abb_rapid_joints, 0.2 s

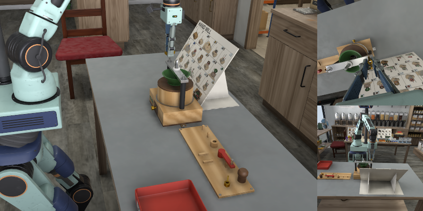R joints -28 33 -9 82 6 65 18, 544 208 1034, 0 0 -100, 0 100 0, 17. Torso joints 373. Base. Camera 141 -1052 1521, 24 84 -49, 96 -27 2
MoveAbsJ [-28.5,33.0,-9.5,82.5,5.6,65.0,17.9], vmax, fine, tool0;
g_MoveTo 17.0;
Set_torso [373.0];
Set_base [0.0,0.0,0.0];

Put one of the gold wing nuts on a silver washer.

MoveAbsJ [-28.4,33.4,-9.4,82.4,5.7,64.6,17.9], vmax, fine, tool0;
g_MoveTo 0.3;
